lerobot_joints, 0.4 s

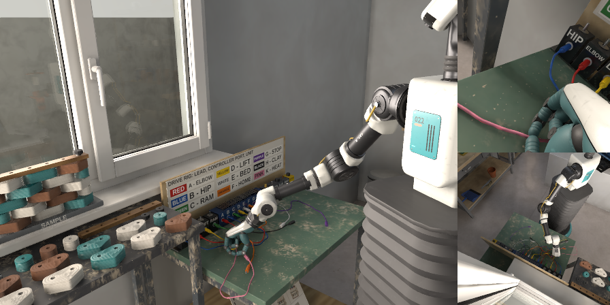R joints 0 39 64 -137 29 -159, 434 -445 2, 13 19 -97, 83 -56 0, 0, tips 18 36 107, 20 48 108, 6 45 62, -10 42 56, -22 41 51. Torso joints 384. Base. Camera 783 697 783, -27 -91 -30, -95 30 -4
{"j1.pos": -0.4, "j2.pos": 39.3, "j3.pos": 63.9, "j4.pos": -136.6, "j5.pos": 29.3, "j6.pos": -159.5, "grip.pos": 0, "thumb_x.pos": 17.7, "thumb_y.pos": 35.9, "thumb_z.pos": 106.6, "index_x.pos": 19.6, "index_y.pos": 48.3, "index_z.pos": 108.1, "middle_x.pos": 6.4, "middle_y.pos": 45.0, "middle_z.pos": 62.0, "ring_x.pos": -9.7, "ring_y.pos": 42.3, "ring_z.pos": 55.9, "little_x.pos": -21.8, "little_y.pos": 41.5, "little_z.pos": 50.6, "t1.pos": 384.3, "forward.pos": 0.0, "left.pos": 0.0, "turn_left.pos": 0.0}

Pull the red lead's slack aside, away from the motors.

{"j1.pos": 0.2, "j2.pos": 37.2, "j3.pos": 65.3, "j4.pos": -137.1, "j5.pos": 30.3, "j6.pos": -161.0, "grip.pos": 0, "thumb_x.pos": 18.7, "thumb_y.pos": 48.0, "thumb_z.pos": 99.6, "index_x.pos": 21.6, "index_y.pos": 37.3, "index_z.pos": 99.1, "middle_x.pos": 6.4, "middle_y.pos": 45.3, "middle_z.pos": 62.5, "ring_x.pos": -10.7, "ring_y.pos": 43.3, "ring_z.pos": 54.9, "little_x.pos": -21.5, "little_y.pos": 41.7, "little_z.pos": 50.3, "t1.pos": 384.3, "forward.pos": -0.1, "left.pos": 0.0, "turn_left.pos": 0.0}
